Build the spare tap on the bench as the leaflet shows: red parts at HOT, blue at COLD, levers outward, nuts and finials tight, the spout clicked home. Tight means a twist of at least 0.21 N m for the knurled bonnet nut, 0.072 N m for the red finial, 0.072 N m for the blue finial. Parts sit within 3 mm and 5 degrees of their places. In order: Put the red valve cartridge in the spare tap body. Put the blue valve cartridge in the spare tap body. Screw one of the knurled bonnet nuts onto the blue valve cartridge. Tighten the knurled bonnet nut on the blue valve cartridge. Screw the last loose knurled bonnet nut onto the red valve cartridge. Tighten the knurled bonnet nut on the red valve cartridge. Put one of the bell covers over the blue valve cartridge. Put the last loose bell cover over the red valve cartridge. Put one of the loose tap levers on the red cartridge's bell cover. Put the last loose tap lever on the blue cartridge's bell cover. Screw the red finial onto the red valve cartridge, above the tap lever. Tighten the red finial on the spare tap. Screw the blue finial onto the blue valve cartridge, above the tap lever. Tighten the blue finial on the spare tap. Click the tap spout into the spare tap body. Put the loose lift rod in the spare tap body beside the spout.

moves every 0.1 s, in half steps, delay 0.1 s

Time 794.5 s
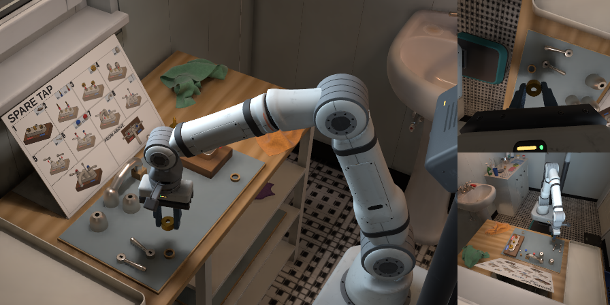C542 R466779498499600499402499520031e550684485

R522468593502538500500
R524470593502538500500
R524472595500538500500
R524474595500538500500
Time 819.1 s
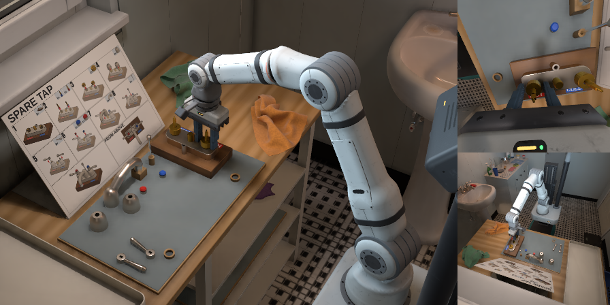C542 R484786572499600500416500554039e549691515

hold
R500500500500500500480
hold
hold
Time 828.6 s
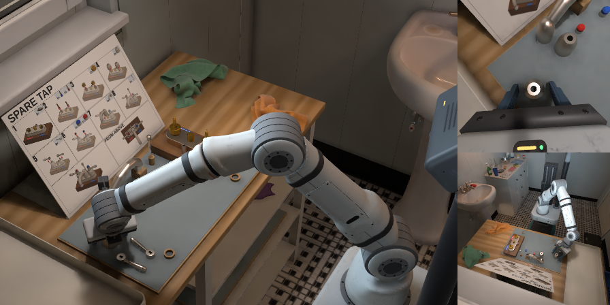C542 R429798501482589543592500538063e521701478

R500500500500500500468
hold
hold
hold
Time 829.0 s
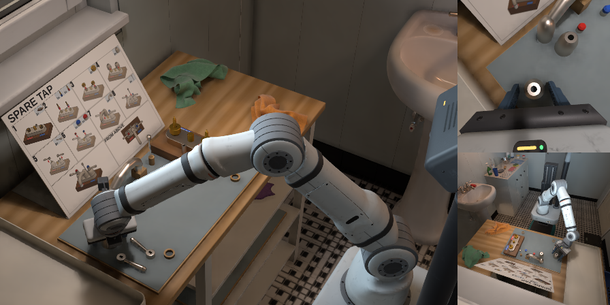C542 R429799501482589543592500538056e521702478

hold
hold
hold
hold
R500482500
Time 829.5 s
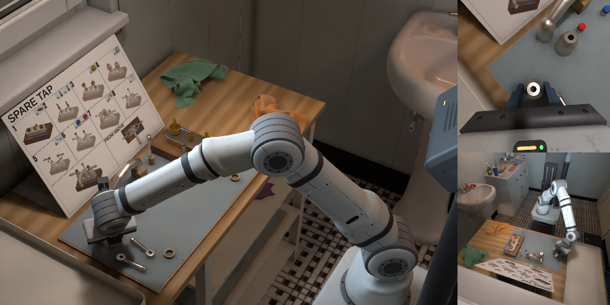C542 R429799501483589543592500538041e521702478

R502464506500498500500
R511442523500492500500
R519430547500488500500
R528428570500486500500
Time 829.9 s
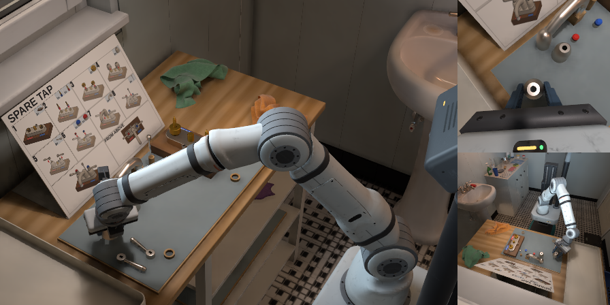C542 R430790504481589542591500542041e524699479

R533436584500486500500
R536444594500486500500
R538450596500486500500
R538456598500486500500
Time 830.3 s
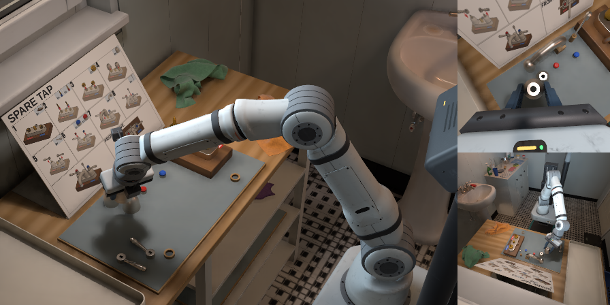C542 R437777522476589539586500551041e536691486

R540462600502486500500
R540464602502486500500
R540468602500486500500
R540470602500484500500
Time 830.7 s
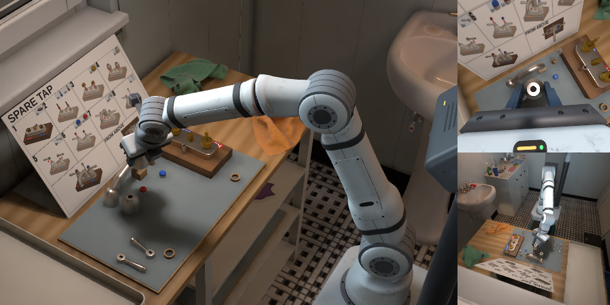C542 R445770543472589537580500560041e545687493

R540474602500484500500
R541476604502486498500
R541480604502486498500
R540488602500486500500
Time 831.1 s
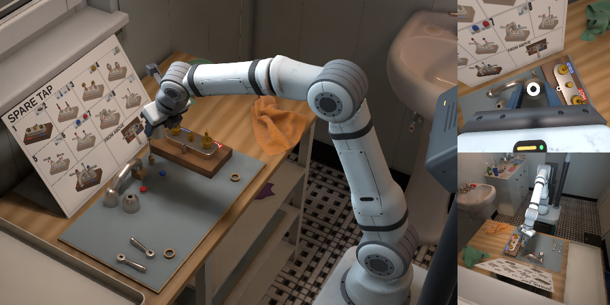C542 R454764564469589534573500568041e550686500

R540494600500486500500
R533506584502488500500
R524518563502490500500
R514526533
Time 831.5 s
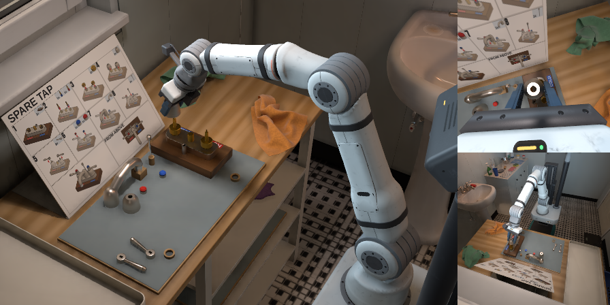C542 R461764583465589531567500575041e552687508

R505524514500498500500
R500516502
hold
R502500498
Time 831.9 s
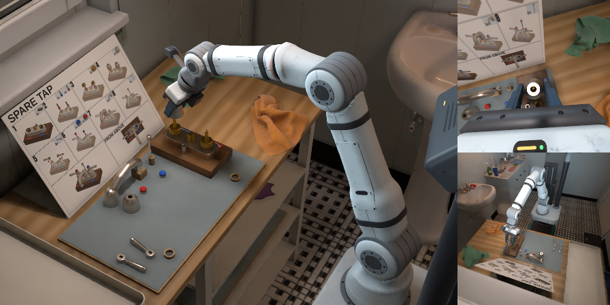C542 R462769586465589530565500576041e551688511

hold
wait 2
R498500500500498500500
R496502498
R496506498
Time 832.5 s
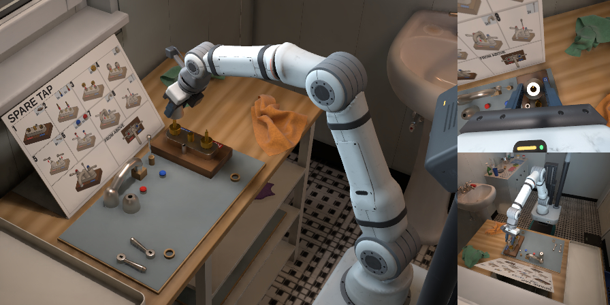C542 R462769586465589530565500576041e551688511

R498508498
R500510500
R500510500
R500510500
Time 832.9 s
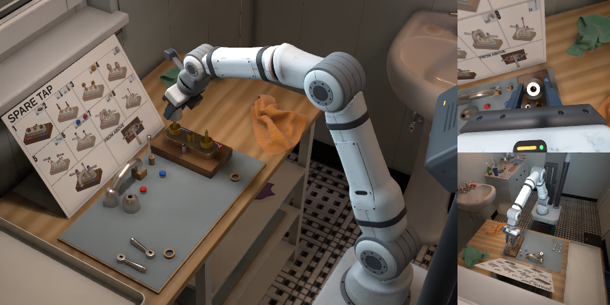C542 R462770586465589530565500576041e551689511

R500510500
R500510500
R500510500
R500510500
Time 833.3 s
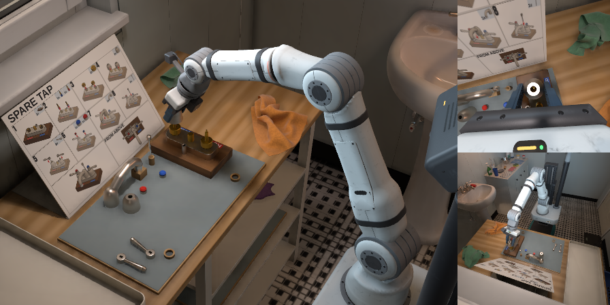C542 R462773586465589530565500576041e550689512

R500510500
R500510500
R500512498
R500512498
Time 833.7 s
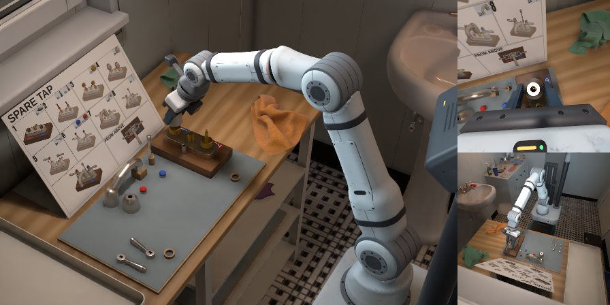C542 R462775586465589530565500576041e549690512

R500510500
R500510500
R502510500
R500510500
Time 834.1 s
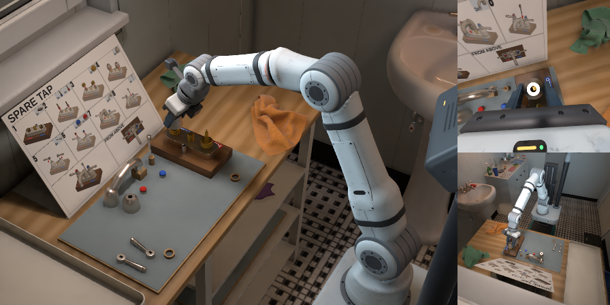C542 R462778586465589530565500576041e549690513

R500510500
R500510500
R502510500
R502510500
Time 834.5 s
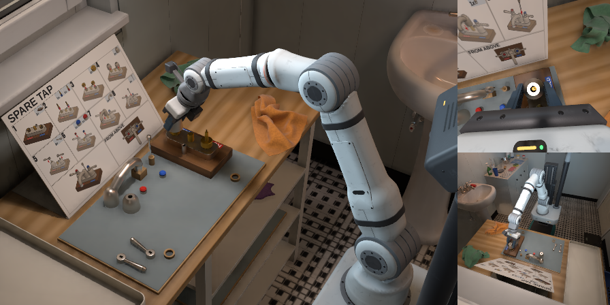C542 R462780586465589530565500576041e548691513

R500510500
R500510500
R500510500
R500510500
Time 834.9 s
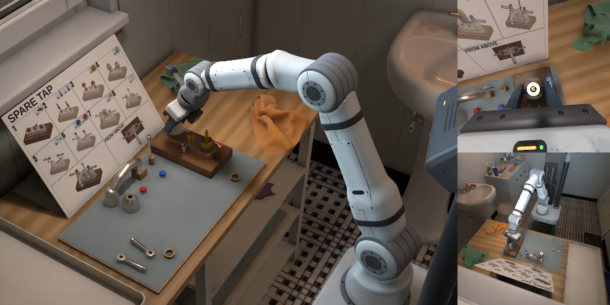C542 R462782586465589530565500576041e548691514

R500510500
R500510500
R500510500
R500508498
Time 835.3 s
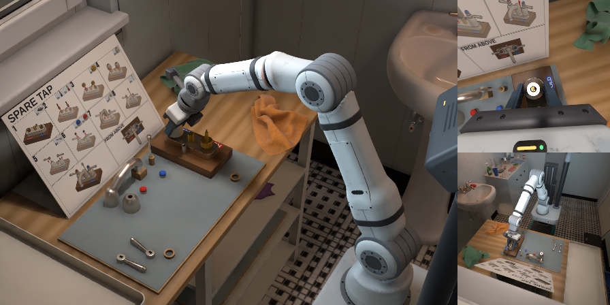C542 R462785586465589530565500576041e547692514

R502504498
hold
hold
R500502500500500500514
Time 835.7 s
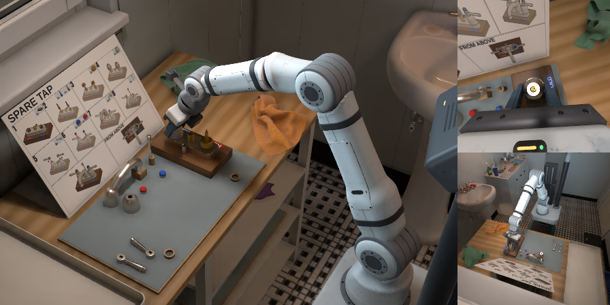C542 R462785586464589530565500576041e547692514

R500502500500500500511
hold
hold
hold
hold
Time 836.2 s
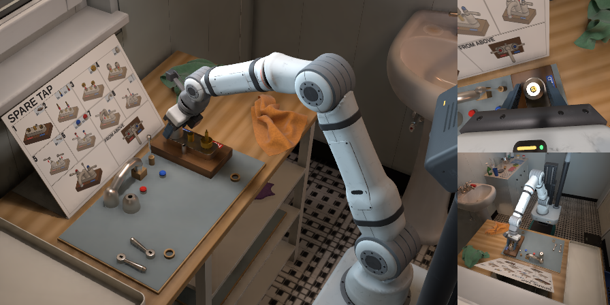C542 R462786586465589530565500576052e547692514

R500488500
R500468500
R500440494500496500511
R495412484500490500500
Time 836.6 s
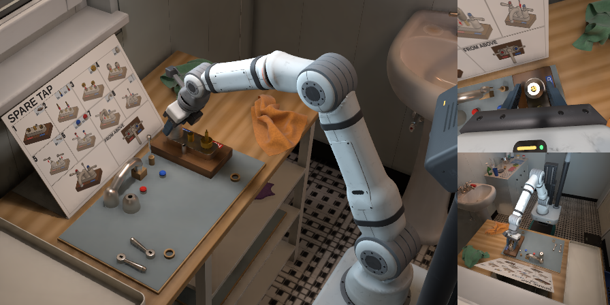C542 R462780585464589530564500577053e548690513

R483412459498486500500
R469438428498484498500
R460476404500482498500
R455504395500482500500
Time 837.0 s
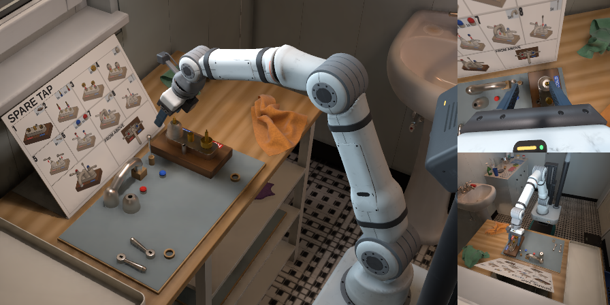C542 R456767572462589525555500584063e551687506

R457524394498482500500
R457538396498482498500
R460544398500482500500
R460550400500482500500
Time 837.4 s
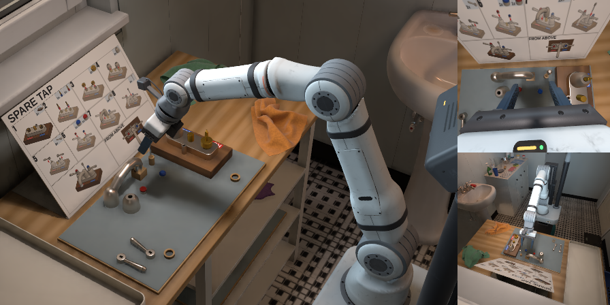C542 R448772553460589520545500589063e549686501

R462552406498482500500
R464552412498484498500
R471542428498486500500
R481530449500490500500
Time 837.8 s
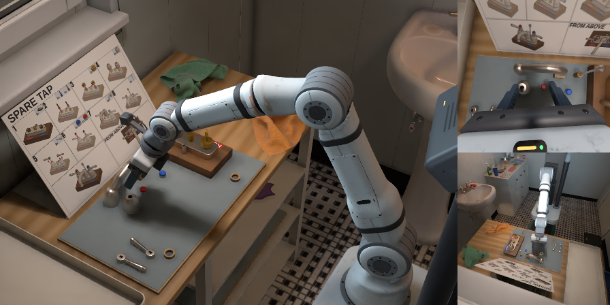C542 R440783534458590515534500594063e544688497

R488518473
hold
hold
hold
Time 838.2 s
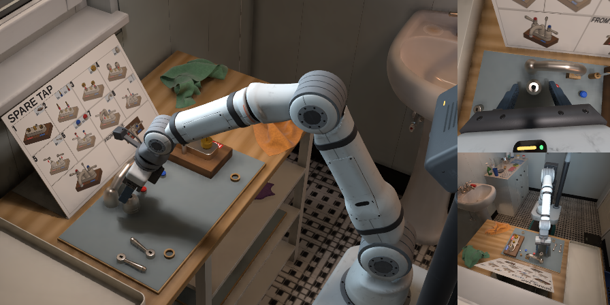C542 R438786529458590514531500595063e541689495

hold
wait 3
R498508500
R498520500498498500500
R498536498
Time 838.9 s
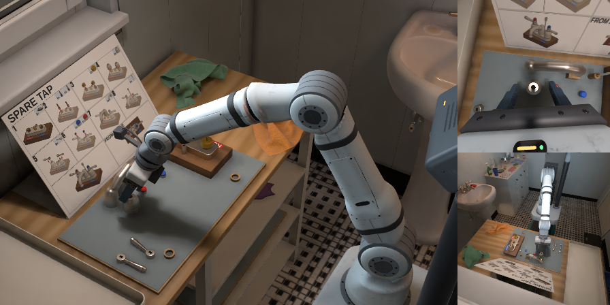C542 R438787529458590514531500595063e541689495

R498544498
R498544498
R500534500
R502524500
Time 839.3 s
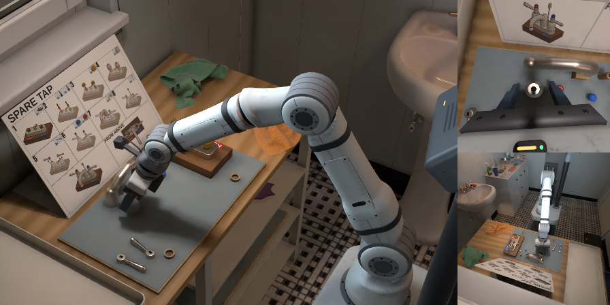C542 R437795529458590513530501595063e537692497

R500514500
R500506500
hold
R502500500500500500468
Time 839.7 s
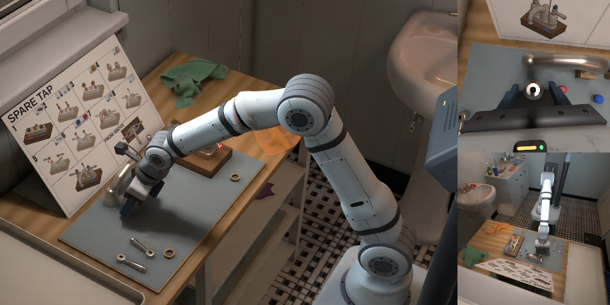C542 R437798529458590513530501595063e536693497

R500500500
hold
hold
hold
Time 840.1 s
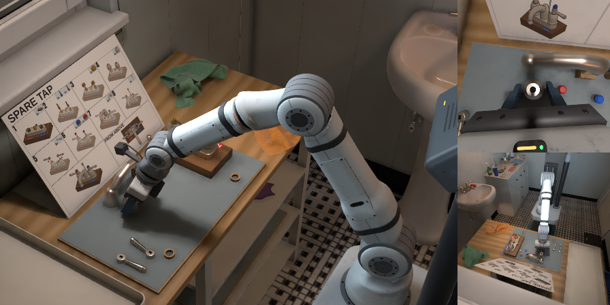C542 R437798529458590513531501595047e536693497

hold
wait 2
R502486500
R504468502500502500500
R511442511500508500500
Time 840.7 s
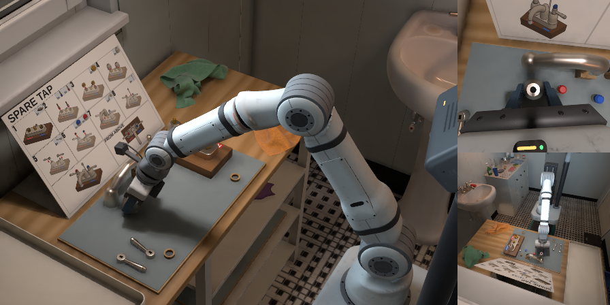C542 R438798529458590513530501595042e536692497

R523424523500512500500
R536416538500514500500
R549418547500514500500
R556426555500516500500
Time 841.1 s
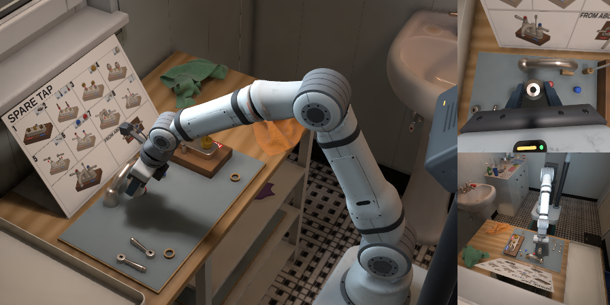C542 R443782534459590516538501592042e547686496

R562430558500516500500
R564436562500516498500
R566442566500516498500
R568448568500516500500
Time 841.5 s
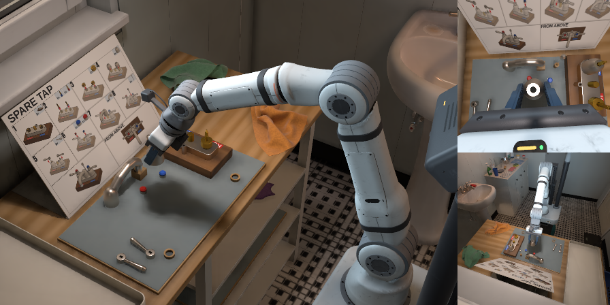C542 R454769545460590520547501588042e556683495

R573454570502516500500
R575462569502516500500
R575474571500516498500
R573494570500516498500
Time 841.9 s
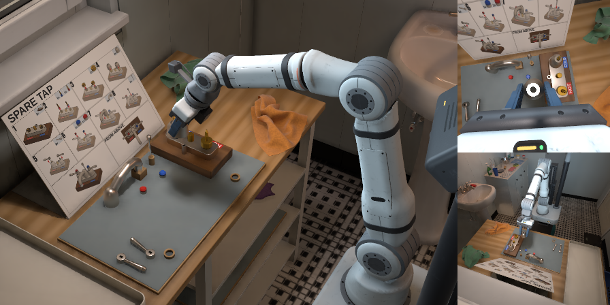C542 R469759559463590524557501582042e566680495

R566516566500514500500
R547538545500512500500
R526548526500510500500
R509544509
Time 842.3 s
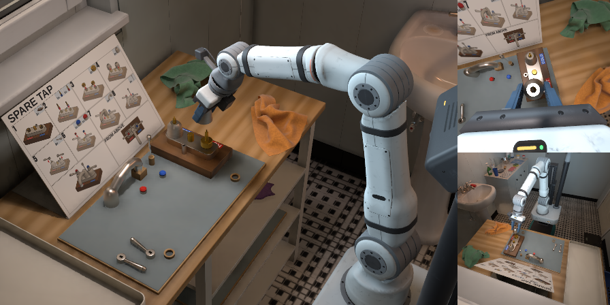C542 R483762572465590527565502576042e569680497

R504530502
R502514498
hold
R500500500
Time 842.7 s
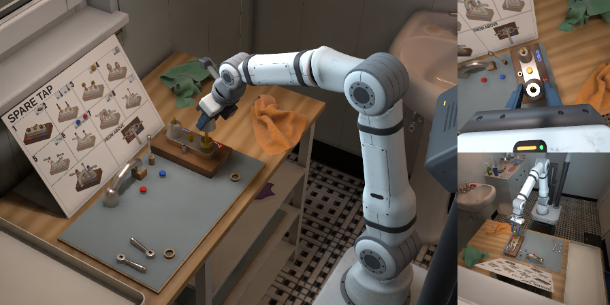C542 R484769573466590528567501575042e568680498

hold
R500500500
R498502500
R496504498
R498508498502502500500
R500510500
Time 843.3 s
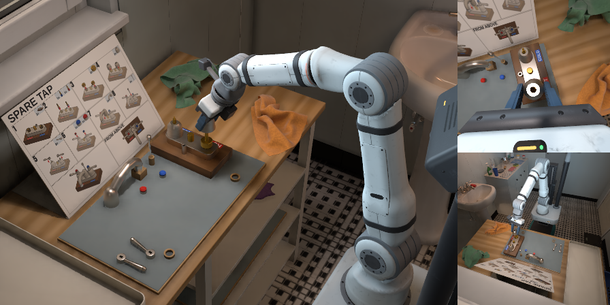C542 R483769573466590528567501574042e567680498

R500510500500500500500
R500510500
R500510500
R500510500
